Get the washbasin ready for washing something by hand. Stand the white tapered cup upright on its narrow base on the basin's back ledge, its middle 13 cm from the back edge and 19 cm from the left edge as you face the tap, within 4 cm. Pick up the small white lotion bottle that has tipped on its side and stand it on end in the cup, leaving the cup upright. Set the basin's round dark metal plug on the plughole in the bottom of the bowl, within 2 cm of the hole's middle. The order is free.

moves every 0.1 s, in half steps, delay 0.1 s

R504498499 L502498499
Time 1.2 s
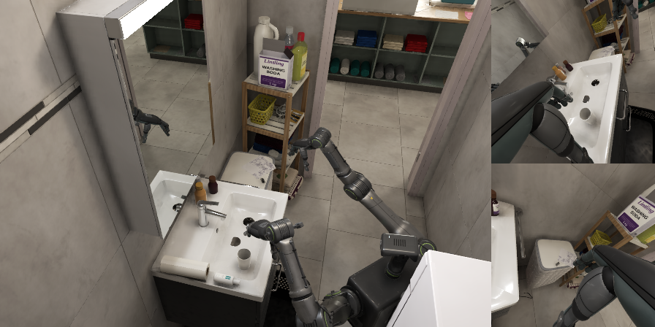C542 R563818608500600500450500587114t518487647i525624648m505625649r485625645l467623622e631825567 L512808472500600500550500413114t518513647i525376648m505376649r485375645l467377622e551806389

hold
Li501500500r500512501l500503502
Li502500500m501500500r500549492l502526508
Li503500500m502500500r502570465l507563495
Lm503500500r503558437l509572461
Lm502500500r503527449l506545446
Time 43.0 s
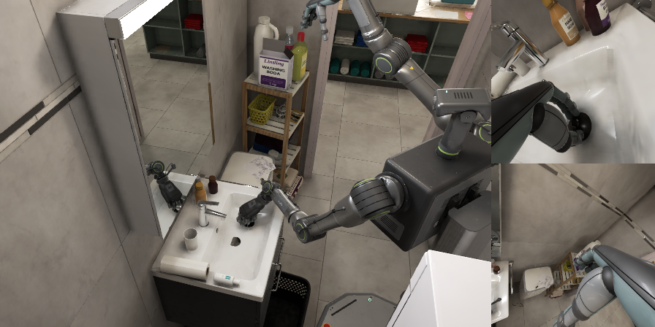C542 R562647608500600500450500587114t518487647i525624648m505625649r485625645l467623622e631656567 L497878560500600500596500526028t518467648i528423649m508420649r488452579l474454571e561808490

Lt500495500i500504500m500506500
Lt500494499i500504500m499506499
Lt500493499i500504500m499507499
Li500504500m500507499
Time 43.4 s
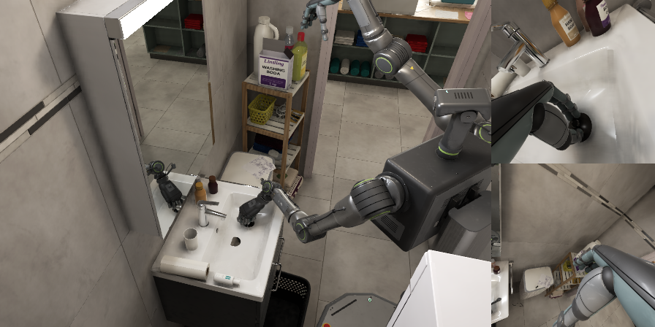C542 R563648608500600500451500587114t518487647i525624648m505625649r485625645l467623622e631656567 L497878560500600500596500526021t517464648i528428649m507423650r488452579l474454571e561808490

Li500505500
Lt500498499i500505500m500507499
Li500505500m500506500
Li500506500m500505500
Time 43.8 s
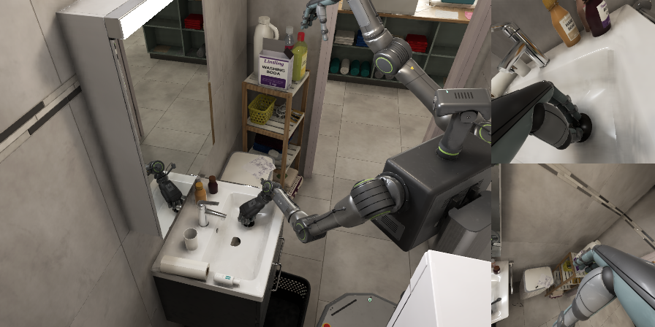C542 R563647608500600500450500587114t518487647i525624648m505625649r485625645l467623622e631656567 L497878560499600500596501526014t517464648i528432650m508430649r488452579l474454571e561808490

Lt500499500i500507500m500505500
Li500507499m500506500
Li500504499m500505500
Lt501493498i499505498m500501499
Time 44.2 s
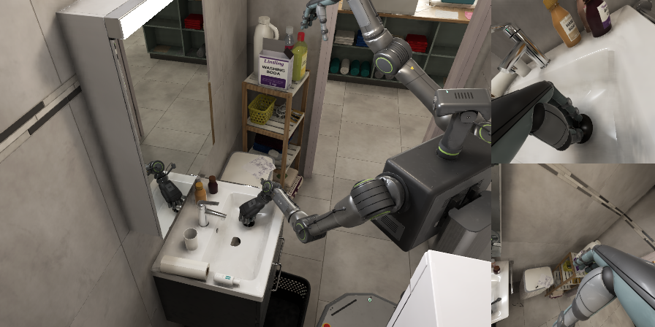C542 R563647608500600500450500587114t518487647i525624648m505625649r485625645l467623622e631656567 L497877560499600500596501526011t517465649i529436650m508437649r488452579l474454571e561808490

L503502497t502486497i498507498m499502498r500500497l501499498
L500494492t502481495i497509497m499504497l501499497
L493486479500496500500t502480494i497510496m499505497r500500496
L483480464502492501500i497512495m500506497r500500497l501500497
L473476449501486502500t503482495r500500497l501500497
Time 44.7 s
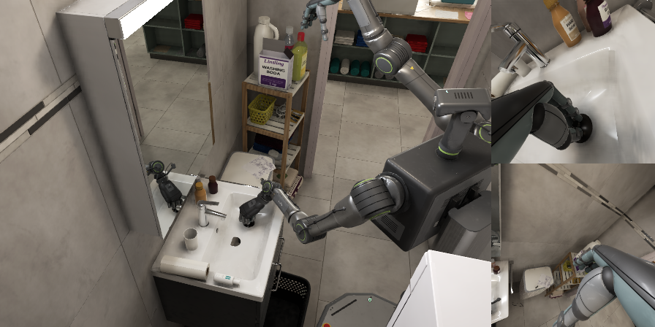C542 R563648609500600500451500587114t518487647i525624648m505625649r485625645l467623622e631656567 L496877559499600500596501527007t517462648i529435650m507437648r488452575l475453568e561809488

L464478429503482505500i496513495r500500497
L455486417502478507500r500500497l500500497
L451492407502476507500r500499497
L451498409503476505500r499499497l500500497
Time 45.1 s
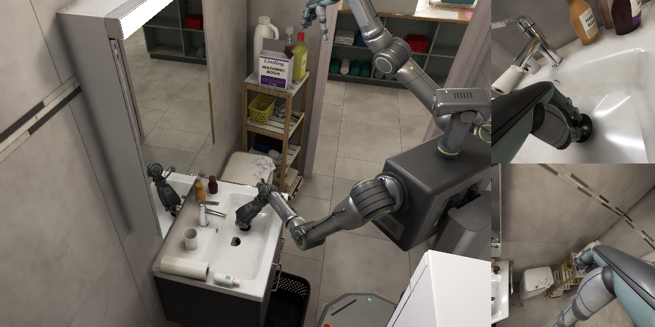C542 R562647608500600500450500587114t518487647i525624648m505625649r485625645l467623622e631656567 L490874548497600501593502537007t517462648i529436650m507437648r489452571l475453564e558811479

L453504416503478505500t503487496i498511496m500503499r499499497l500499498
L458508428501482504500r499499497l500499498
L466512443501486504500l500499499
L477514458499490502500r500498498l500499499
